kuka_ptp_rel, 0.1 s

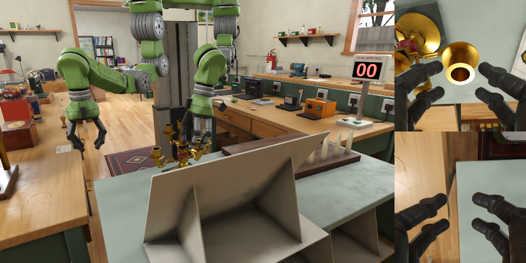R joints 47 -12 73 53 118 150 -19, 372 -509 1030, 0 0 -100, 0 100 0, 29, tips 18 -23 147, 18 22 147, -18 22 147, -18 -22 147. L joints -37 35 40 25 48 -112 -109, 540 -216 1039, 0 -25 -97, 100 -7 2, 42, tips 18 29 146, 18 -29 147, -18 -28 147, -18 28 147. Torso joints 817. Base. Camera 1176 -513 1321, -85 42 -33, 45 89 -2

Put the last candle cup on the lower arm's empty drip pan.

R: GRIP(29.6)
L: PTP_REL {A1 0.03, A2 -0.05, A3 0.55, A4 -0.11, A5 0.29, A6 -0.56, A7 0.34}
L: GRIP(41.7)
